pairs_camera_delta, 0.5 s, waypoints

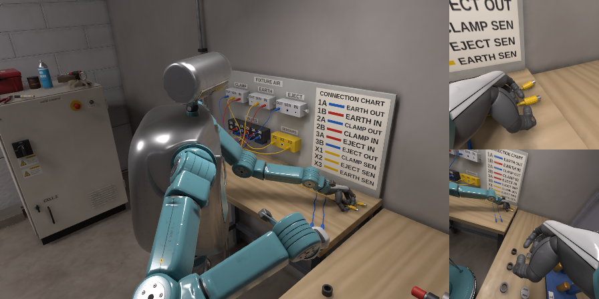R 188 257 767, -15 68 72, 88 -25 41, 9, tips 18 30 106, 18 65 108, 6 43 74. L 526 248 1303, 45 88 -11, -75 32 -57, 12, tips 18 -28 106, 17 -66 108, 6 -43 74. Base. Camera 790, -6 -91 -41

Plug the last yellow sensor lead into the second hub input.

R: position x=+0 y=+0 z=+0 grip=+1 thumb thumb_x=+0 thumb_y=+0 thumb_z=+0 index index_x=-1 index_y=+1 index_z=+0 middle middle_x=+0 middle_y=+0 middle_z=+0 | L: position x=+4 y=+4 z=-5 rotation rx=-0.1 ry=-0.1 rz=+0.2 grip=+1 thumb thumb_x=+0 thumb_y=+0 thumb_z=+0 index index_x=+0 index_y=+0 index_z=+0 middle middle_x=+0 middle_y=+0 middle_z=+0 | base forward=+0 left=+0 turn_left=+0.0
